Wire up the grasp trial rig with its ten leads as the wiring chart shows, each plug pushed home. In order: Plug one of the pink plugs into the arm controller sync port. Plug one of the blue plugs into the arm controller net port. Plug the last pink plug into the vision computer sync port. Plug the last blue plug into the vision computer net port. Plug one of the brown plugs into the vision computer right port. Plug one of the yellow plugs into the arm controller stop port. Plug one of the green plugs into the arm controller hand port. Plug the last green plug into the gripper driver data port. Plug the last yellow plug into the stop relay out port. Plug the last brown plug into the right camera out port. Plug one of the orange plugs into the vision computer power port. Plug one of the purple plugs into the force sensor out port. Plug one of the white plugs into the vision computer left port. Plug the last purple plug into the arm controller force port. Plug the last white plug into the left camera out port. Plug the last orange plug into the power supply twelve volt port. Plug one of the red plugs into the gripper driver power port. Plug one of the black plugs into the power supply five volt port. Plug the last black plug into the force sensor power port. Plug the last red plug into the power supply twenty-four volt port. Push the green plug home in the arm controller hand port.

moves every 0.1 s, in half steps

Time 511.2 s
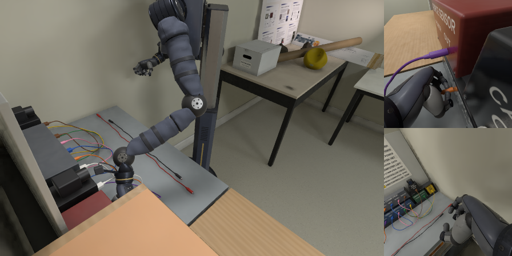C537 R436643564489553416401500514015t517525606i518568607m506544574r490540566l479539559e542608586 L444686361457586471429488569000t516465606i519445608m507455563r490457556l478459551e508609431

hold
Lt506486494
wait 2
L491500494
L497500497
L500502500
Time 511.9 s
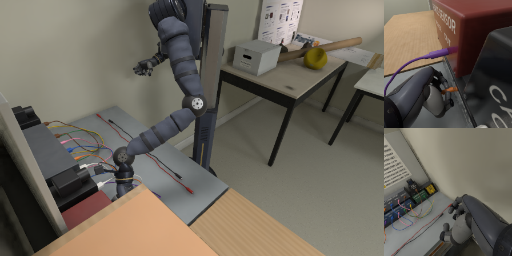C537 R436643564489553416401500514015t517525606i518568607m506544574r490540566l479539559e542608586 L444686361457585471429488570000t517465606i519445608m507455563r490457556l478459551e508609432

L503502503
L505502505
L505500505t503488494i502511492l500499500
Lt502492496i501508495m500500499
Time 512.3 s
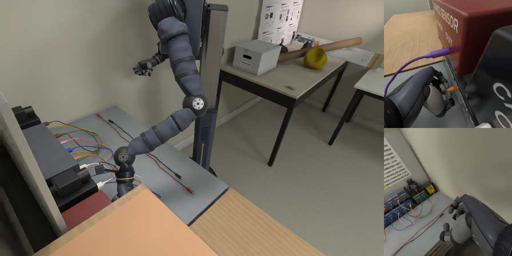C537 R436643564489553416401500514015t517525606i518568607m506544574r490540566l479539559e542608586 L445686361457585471429488570000t519465607i519444608m507455563r490457556l478458551e509609432

Lt502491496i501509494
Lt502490495i502511493
Lt502488494
Lt502487493i503512492
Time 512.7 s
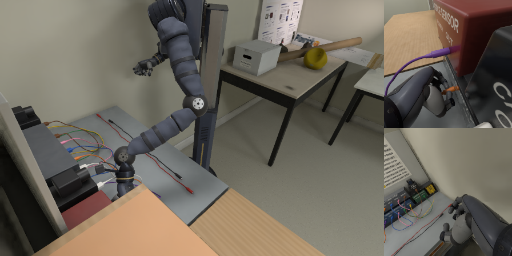C537 R436643564489553416401500514015t517525606i518568607m506544574r490540566l479539559e542608586 L445686361457585471429488570000t520465607i519445608m507455562r490457556l478458551e509609432

Lt502486492i503513491
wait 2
Lt501493496i502507496
L502500501t499500500i500501500
Lt500502500i500499500
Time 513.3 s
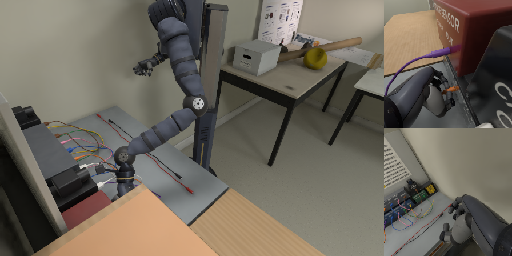C537 R436643564489553416401500513015t517525606i518568607m506544574r490540566l479539559e542608586 L445686361457586471429488570001t520466607i519444608m507455562r490457556l478458551e509609432

L500500500t500503500i499497500
Lt500504501i499496499
Lt499506500i498492500m500501503r500501502l500501501
Lt498504500i499493500m500501506r500503503l501502505
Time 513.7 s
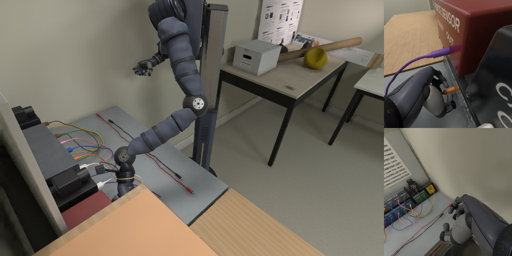C537 R436643564489553416401500513015t517525606i518568607m506544574r490540566l479539559e542608586 L445686361457586471429488569010t519471607i518438608m507456564r490458557l477458551e509609432

Lt498501499m500500507r500502506l501501503
L501498502m500500506r500501504l501502505
L506494508m500500506l500500503
L512486516r500500502
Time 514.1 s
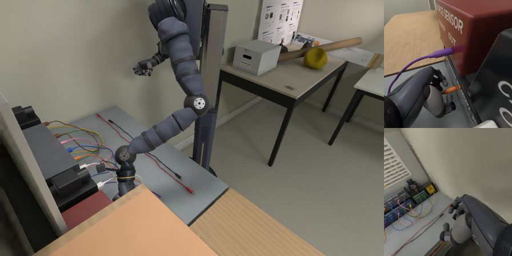C537 R436643564489553416401500513015t517525606i518568607m506544574r490540566l479539559e542608586 L446685363457586471429488569011t518471606i518435608m507456572r490459562l478460557e510609433

L520478526m500500503r500500502l500500502e533488507
L525472536500502500500r500500502
L529470547501504498500r500500502
L530468556501504498500r500500502l501500501
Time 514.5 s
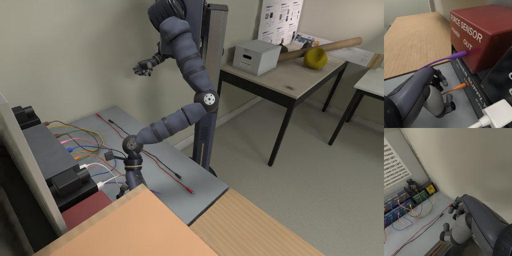C537 R436643564489553416401500513015t517525606i518568607m506544574r490540566l479539559e542608586 L451679372457586472430488571011t518471606i518435608m507456574r490460564l478460558e519606436

L531466562499506498500r500500502e554480529
L530468564498508499500
L529470568498512499500l500501501e556472532
L526472571497518497500
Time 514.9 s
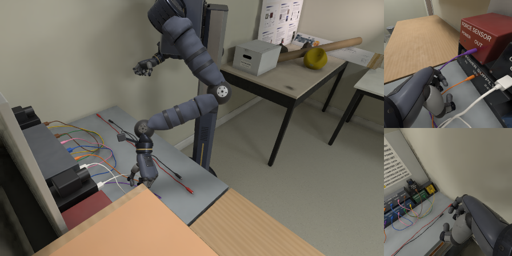C537 R436643564489553416401500513015t517525606i518568607m506544574r490540566l479539559e542608586 L458672386456586474436490576011t518471606i518435608m507456574r490460566l479461559e531601443

L521474568497524497500
L517476565496528499500e548456521
L514480564494532498500
L510482563494532498500
